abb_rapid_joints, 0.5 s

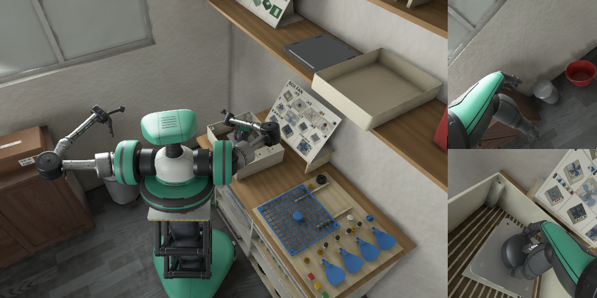R joints 90 51 -108 97 50 -84 117, 530 -312 872, 0 0 -100, 47 -88 0, 71, tips 16 5 125, 23 90 125, 6 90 125, -10 43 56, -22 42 51. L joints 65 113 -49 136 77 -69 58, 367 405 1095, 0 0 -100, -91 -42 0, 96, tips 15 12 123, 21 -106 124, 4 -106 125, -13 -107 122, -28 -104 102. Torso joints 290. Base. Camera -839 -221 2271, 67 1 -74, 1 -100 -1
T_ROB_R: MoveAbsJ [90.3,51.2,-107.9,96.8,49.9,-84.1,117.3], vmax, fine, tool0;
T_ROB_R: g_MoveTo 70.8;
T_ROB_R: Set_thumb [16.5,4.6,124.6];
T_ROB_R: Set_index [23.1,90.2,125.5];
T_ROB_R: Set_middle [5.6,90.5,125.3];
T_ROB_R: Set_ring [-9.9,43.4,55.7];
T_ROB_R: Set_little [-21.8,41.7,50.6];
T_ROB_L: MoveAbsJ [65.0,113.4,-48.8,136.2,76.9,-69.4,57.7], vmax, fine, tool0;
T_ROB_L: g_MoveTo 96.0;
T_ROB_L: Set_thumb [15.1,12.0,123.1];
T_ROB_L: Set_index [21.1,-105.7,124.2];
T_ROB_L: Set_middle [4.0,-106.2,125.3];
T_ROB_L: Set_ring [-12.5,-106.9,121.5];
T_ROB_L: Set_little [-28.1,-104.4,102.2];
Set_torso [289.5];
Set_base [0.0,0.0,0.0];

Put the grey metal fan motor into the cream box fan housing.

T_ROB_R: MoveAbsJ [86.8,48.7,-109.4,92.9,47.5,-80.3,119.5], vmax, fine, tool0;
T_ROB_R: g_MoveTo 56.1;
T_ROB_R: Set_thumb [16.3,41.6,118.6];
T_ROB_R: Set_index [21.3,71.8,124.6];
T_ROB_R: Set_middle [6.5,71.5,122.3];
T_ROB_R: Set_ring [-10.1,43.7,55.5];
T_ROB_R: Set_little [-21.2,41.3,50.9];
T_ROB_L: MoveAbsJ [65.0,113.3,-48.8,136.1,76.9,-69.4,57.7], vmax, fine, tool0;
